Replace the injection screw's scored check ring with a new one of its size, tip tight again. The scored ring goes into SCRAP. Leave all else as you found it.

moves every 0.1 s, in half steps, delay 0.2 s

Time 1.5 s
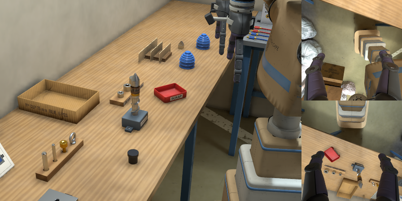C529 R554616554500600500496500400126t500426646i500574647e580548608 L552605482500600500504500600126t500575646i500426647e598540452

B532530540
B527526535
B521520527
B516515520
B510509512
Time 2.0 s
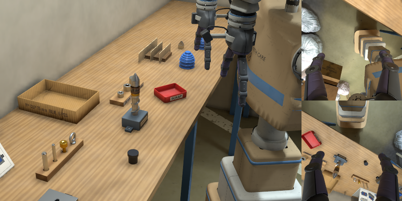C529 R537616526500600500512500401126t500426646i500574647e553548582 L547605454500600500488500599126t500575646i500426647e597540431

hold
hold
hold
hold
hold
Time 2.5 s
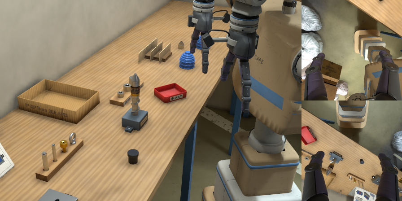C529 R535616521500600500515500401126t500426646i500574647e547548575 L547605450500600500486500599126t500575646i500426647e597540426

R479502511500510500500t500508500i500492500e497498508
R455506528500522500500t500512500i500488500e495494519
R440510537500528500500t500511500i500489500e495494524
R432512538498532501500t500508499i500490499e495496519
R427512538498534501500t500506500i500489500e491500515
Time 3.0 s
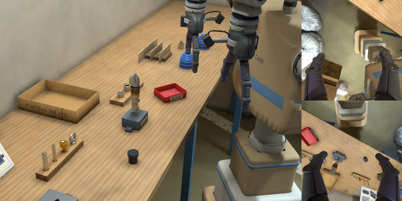C529 R530617523500600500507500400117t500433647i500566647e547547577 L547605449500600500486500599126t500575646i500426647e597540426

R427510538499534503500t500505500i500489500
R429512537501536502500t500506500i500488500
R428514540501536502500t500507500i500489500
R428516540501534502500t500508500i500489500
R430518539501534502500t500508500i500489500
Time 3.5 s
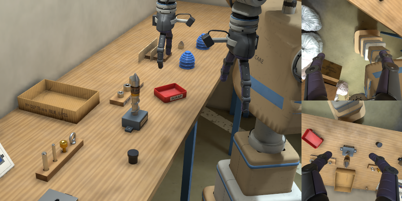C529 R507622534501600500471500404086t500445646i500548647e543549581 L547605449500600500486500599126t500575646i500426647e597540426

R432528538499534503500t500508500i500495500
R439538535499534503500t500508500i500496500
R455554526501534502500t500508500i500498500
R474566516501534502500t500499500i500497500
R491566508501532502500t500508499i500483497
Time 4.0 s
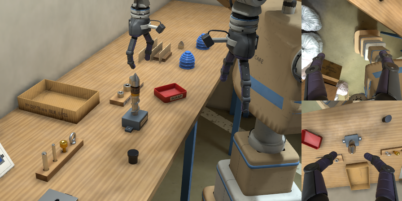C529 R488630544500600500442500419063t500458646i500537647e535557580 L547605449500600500486500599126t500575646i500426647e597540426

R500558504499526503500t500504500i500499500
R503546503498520501500t500512498i500487497
R503532503500518500500t500500501i500508501
R503516503500538500500t500498501e494512501
R504504500498562501500t500496501e498502501
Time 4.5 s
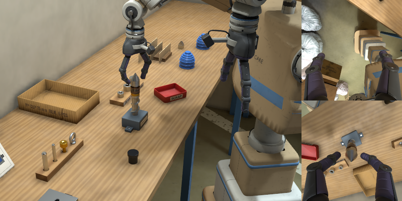C529 R486646546500600500423500436043t500468645i500527645e527568584 L547605449500600500486500599126t500575646i500426647e597540426

R503498503498572501500
R503498503500570500500
R503498503500544500500
hold
hold
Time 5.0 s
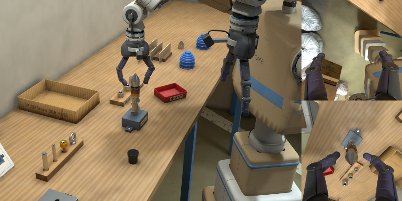C529 R486648546500600500401500487055t500464646i500535647e525570584 L547605449500600500486500599126t500575646i500426647e597540426

hold
hold
hold
R506496504
hold
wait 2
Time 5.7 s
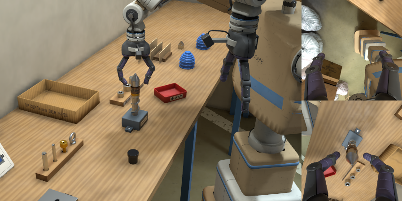C529 R486648546500600500401500489055t500464646i500535647e525570585 L547605449500600500486500599126t500575646i500426647e597540426

Rt500505500i500495500
hold
Rt500505500i500495500
Rt500506500i500495500
Rt500506500i500495500
Rt500506500i500495500
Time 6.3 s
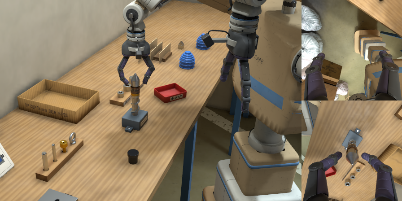C529 R486648546500600500401500489045t500469646i500531647e525570585 L547605449500600500486500599126t500575646i500426647e597540426

Rt500506500i500495500
Rt500506500i500495500
Rt500506500i500495500
Rt500506500i500495500
Rt500502499i500499499
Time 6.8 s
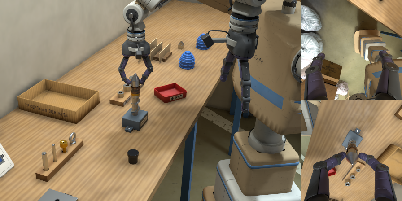C529 R486648546500600500401500489028t500479646i500524647e525570585 L547605449500600500486500599126t500575646i500426647e597540426

Rt500516493i500477491
Rt500530484i500458476
Rt500539475i500448462
R502496504500494500500t500538476i500449463
R501496502500484500500
R501496502501474502500
R501496502501466502500
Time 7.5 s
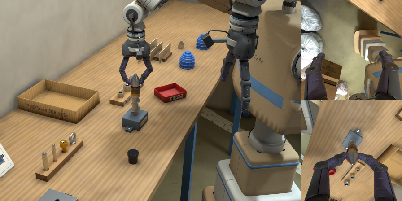C529 R486648546500600500401500485022t500482645i500520646e525570585 L547605449500600500486500599126t500575646i500426647e597540426

R501496502500458500500
R501496502498452501500
R501496502498460501500
R501496502500478500500
hold
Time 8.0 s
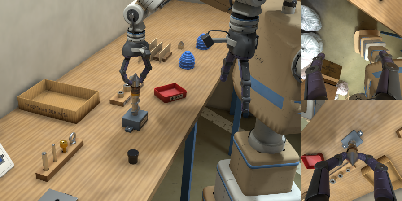C529 R486648546500600500412500452022t500482645i500520646e526569585 L547605449500600500486500599126t500575646i500426647e597540426

hold
hold
R501496502498452501500t500533481i500454471e507488497
R501496502498406501500t500528485i500461478
R501496502500390500500t500525488i500465482
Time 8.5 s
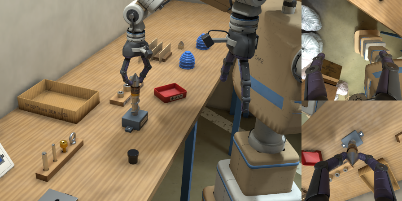C529 R486648546500600500417500444022t500482645i500520646e526568584 L547605449500600500486500599126t500575646i500426647e597540426

R501496502500388500500t500523490i500468485
R503496501498390501500t500521491i500470487e503492497
R503498501498390501500t500520492i500472488e499500498
R503498501500392500500t500519492i500474489e498506496
R503496501500390500500i500475489
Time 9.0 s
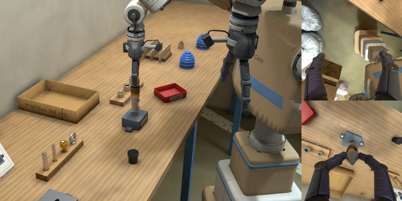C529 R487648546500600500506500400023t500481646i500520646e529564584 L547605449500600500486500599126t500575646i500426647e597540426

R503498501500392500500t500518493i500475490e500502496
R504498500500390500500i500476490
R504498500500392500500e501502497
R505498502500392500500e497506499
R505498502500390500500t500518493i500477491e496508500
